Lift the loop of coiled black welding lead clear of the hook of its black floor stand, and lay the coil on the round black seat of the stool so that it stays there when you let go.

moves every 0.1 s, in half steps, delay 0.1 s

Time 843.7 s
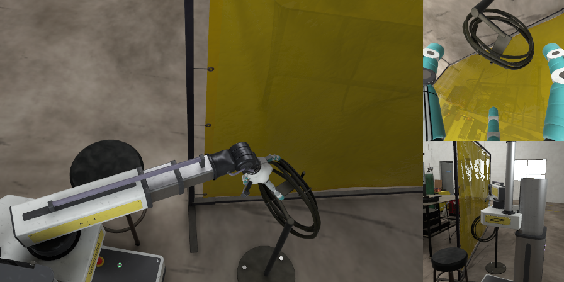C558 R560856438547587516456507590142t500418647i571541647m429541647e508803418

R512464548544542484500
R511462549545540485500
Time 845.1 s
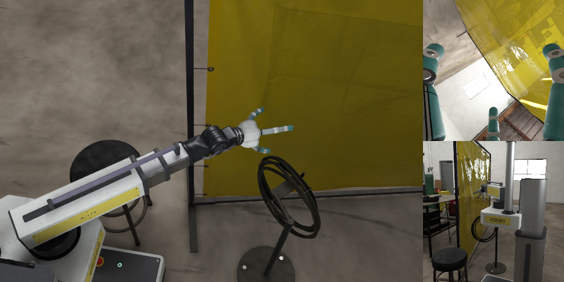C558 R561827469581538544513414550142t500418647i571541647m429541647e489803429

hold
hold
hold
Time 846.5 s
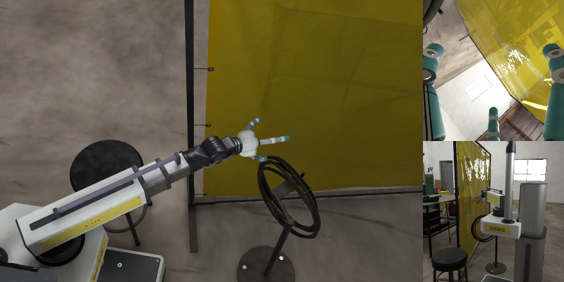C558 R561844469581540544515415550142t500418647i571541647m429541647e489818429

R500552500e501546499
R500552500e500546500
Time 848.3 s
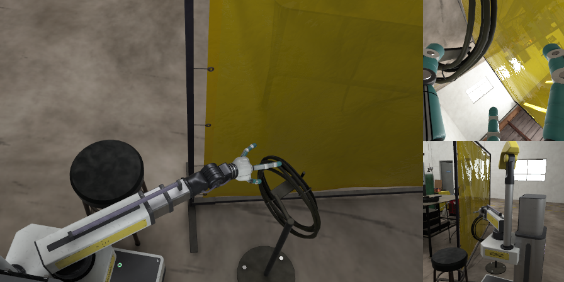C558 R561889469581539544514415550142t500418647i571541647m429541647e489863429

R500538500e499544499
R500528500e499530499
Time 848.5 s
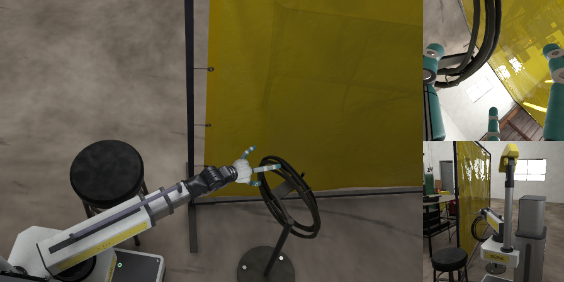C558 R561893469581538544514414550142t500418647i571541647m429541647e489868429

R500516500e499516499
hold
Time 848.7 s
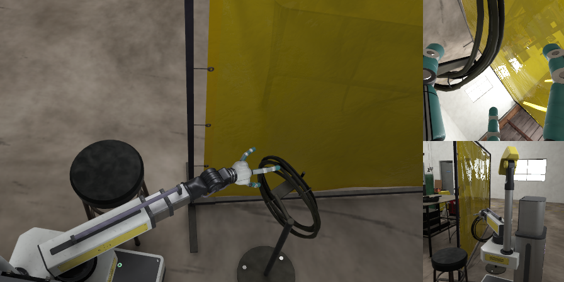C558 R561896469581538544513414549142t500418647i571541647m429541647e489872429

hold
hold
R506500503
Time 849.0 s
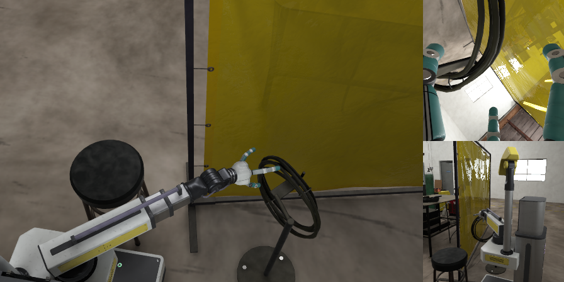C558 R561896469581538544513414549142t500418647i571541647m429541647e489872429

R516502504
R530506506497500503500
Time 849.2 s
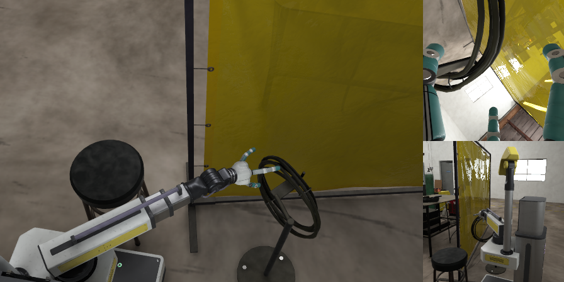C558 R561896469581538544513414549142t500418647i571541647m429541647e489872429

R544510509496500504500
R555512514497502506500
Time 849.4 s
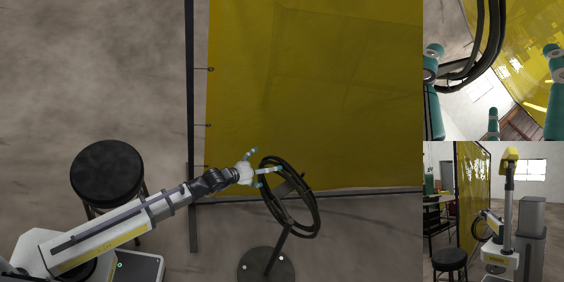C558 R564896470581539544514415550142t500418647i571541647m429541647e492872430

R563514516496502507500
R563520519493502507500
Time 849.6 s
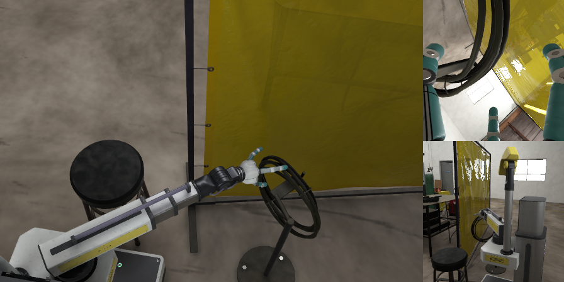C558 R570898471580541543516415551142t500418647i571541647m429541647e498872432

R561522517492504509500
R556524520492504511500
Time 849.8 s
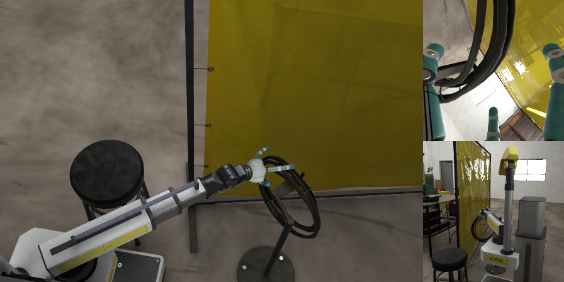C558 R576900473579544542519417553142t500418647i571541647m429541647e505872435

R551526522490506513500
R544528520490506513500
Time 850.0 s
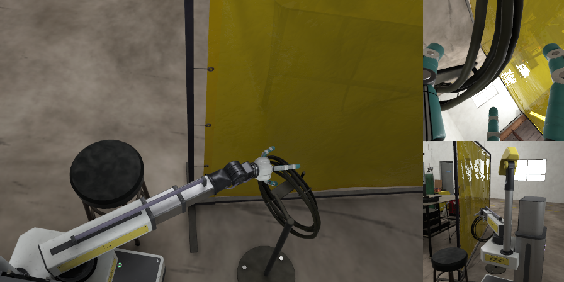C558 R581901474579547539521419554142t500418647i571541647m429541647e512872439

R537528516489506514500t500502500i499499500m501499500
R530528509490506513500t500505500i496498500m504498500
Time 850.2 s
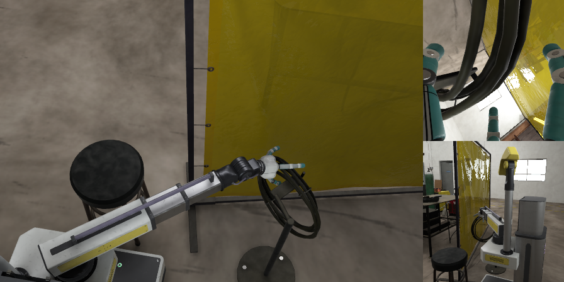C558 R587905477577553535527423557142t500418647i571541647m429541647e518872443

R526526508490506513500t500508500i493496500m507496500
R520522505492506511500t500510500i491495500m509495500
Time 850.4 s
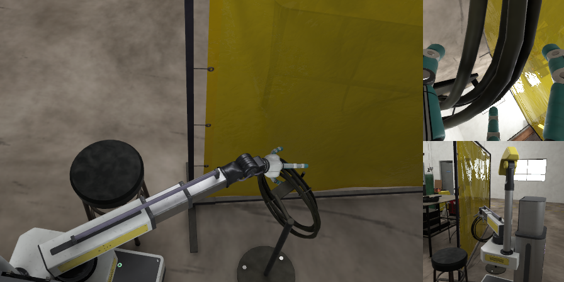C558 R590908478575558532532426560142t500420647i569540647m431540647e522872446

R514518505493504510500t500510500i491495500m509495500
R509512503494502506500t500508500i491495500m509495500
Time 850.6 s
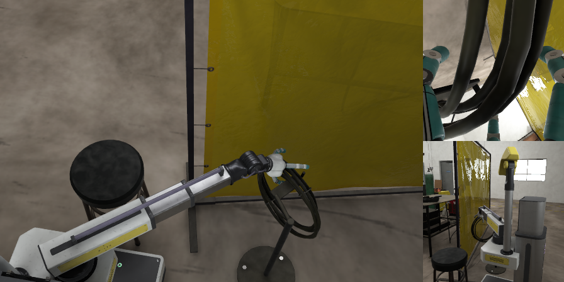C558 R593911479573562528537430561131t500426647i564537647m436537647e526872449

R506506500496502504500t500506500i491495500m509495500
Rt500505500i491495500m509495500
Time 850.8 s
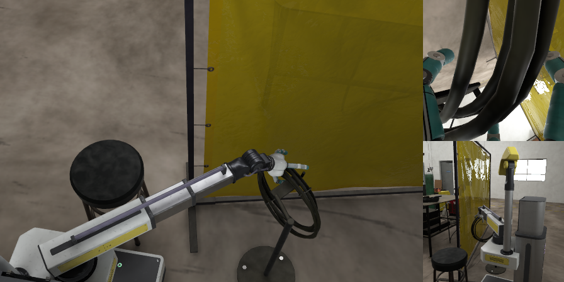C558 R594912479571565526539432562118t500433647i558534647m442534647e528872450

Rt500506500i491495500m509495500
R500500500t500507500i491495500m509495500
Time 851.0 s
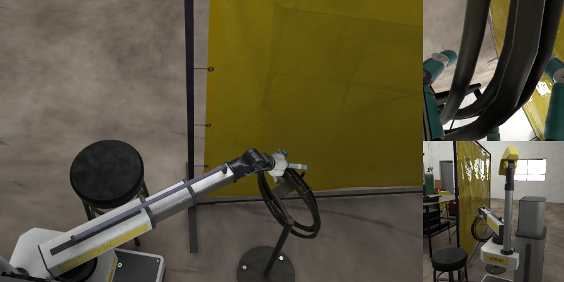C558 R594913479571565525540433562108t500436647i553531647m447531647e528872451

Rt500507500i491494500m509494500
Rt500508500i490494500m510494500
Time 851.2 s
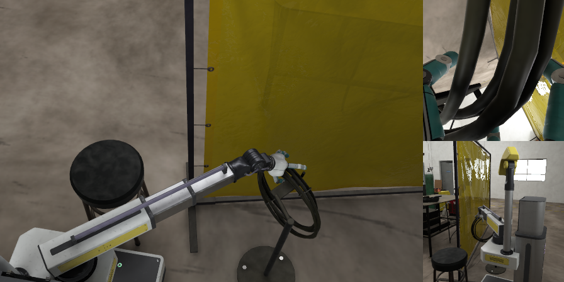C558 R594913479571566525540433562097t500440647i548528647m452528647e528872451

Rt500508500i490494500m510494500
Rt500508500i490494500m510494500
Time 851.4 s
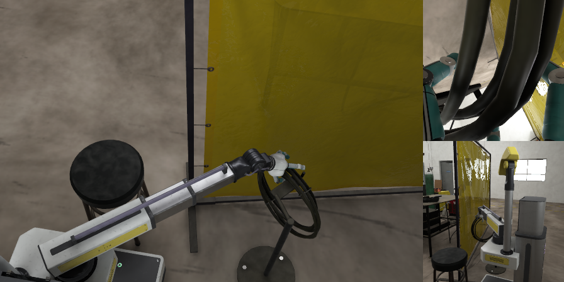C558 R594913479571566525540433562086t500444647i542524647m458524647e528872451

Rt500508500i490494500m510494500
Rt500508500i490494500m510494500
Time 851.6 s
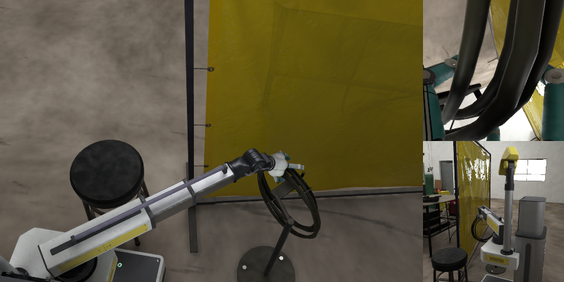C558 R594913479571566525540433562073t500450647i536521647m464521647e528872451

Rt500510500i499500500
Rt500511500m499501500
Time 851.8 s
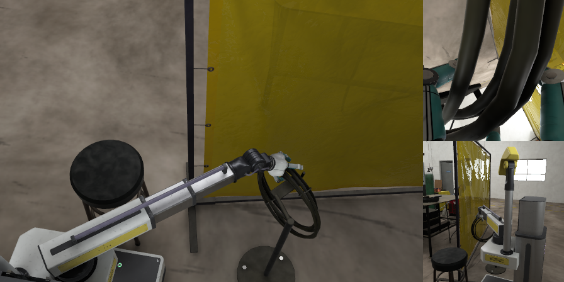C558 R594913479571566525540433562062t500454647i531518647m469518647e528872451

Rt500504499i499499499m501500499
Rt500508498i482489494m516490494
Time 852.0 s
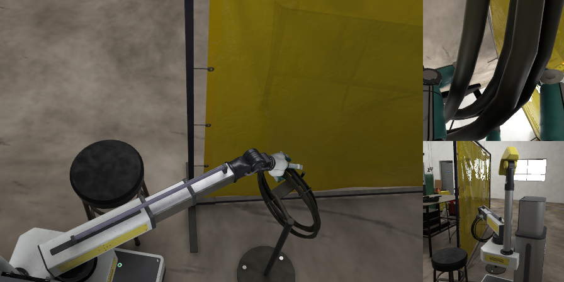C558 R594913479571566525540433562058t500460647i532519647m470518647e528872451

Rt500516494i469481485m530482485
Rt500525490i464479479m535479479
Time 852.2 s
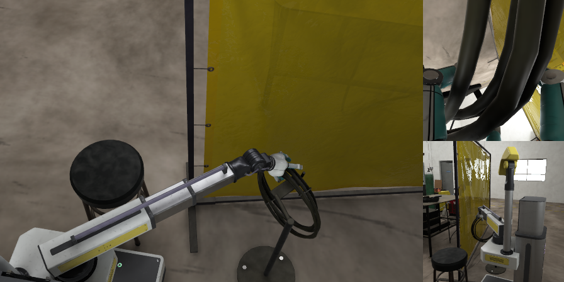C558 R594913479571566525540433562053t500463646i529517646m472517646e528872451

Ri476484486m525484486
Rt500517495i488487494m514487494
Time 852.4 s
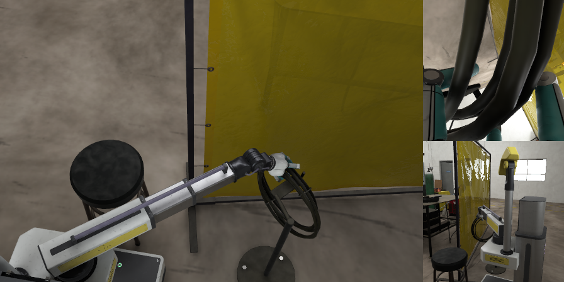C558 R594913479571566525540433563026t500471642i512511639m487511639e529872451

Rt500511498i493487497m510488496
Ri489487494m514487493
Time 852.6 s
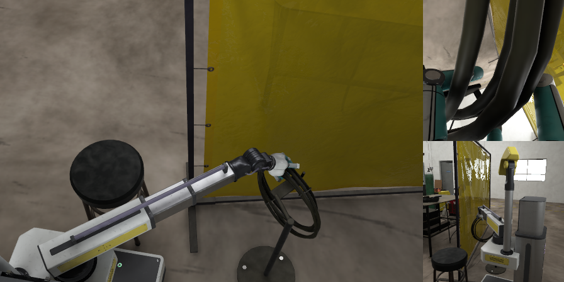C558 R594913479571566524541434563020t500476639i509511637m489511638e529872451

hold
hold
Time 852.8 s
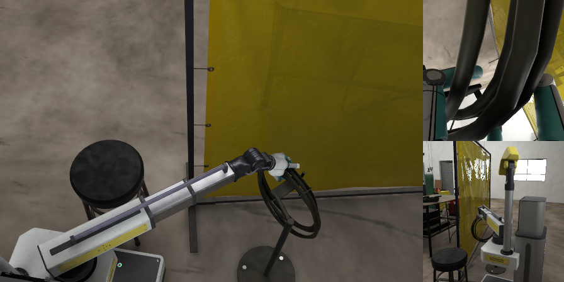C558 R594913479571567524541434563024t500473641i510513639m488512639e529872451

hold
R499496501504498496500
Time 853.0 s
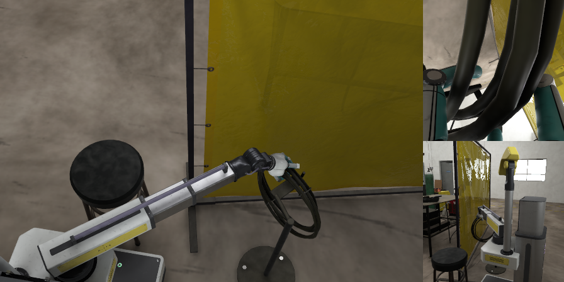C558 R594913479571567524541434563023t500474640i509513638m488512638e529872451

R497492503506498494500
R494486506505496491500
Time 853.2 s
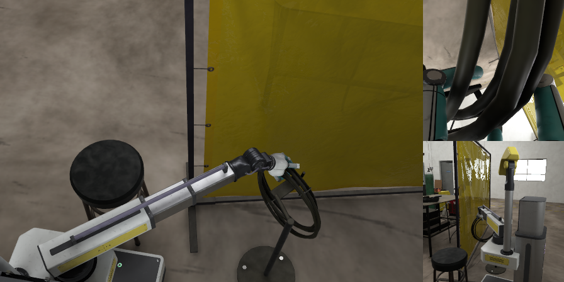C558 R594913479571566524541434563022t500475640i509513638m489512638e529872451

R490480507508494489500
R489470506512494484500
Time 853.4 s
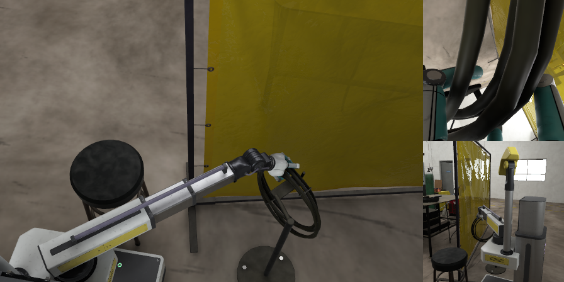C558 R594913479571566525539433563022t500474640i510512638m489512638e528872451

R489460506518492481500
R492452503522488480500i489490494m511488494
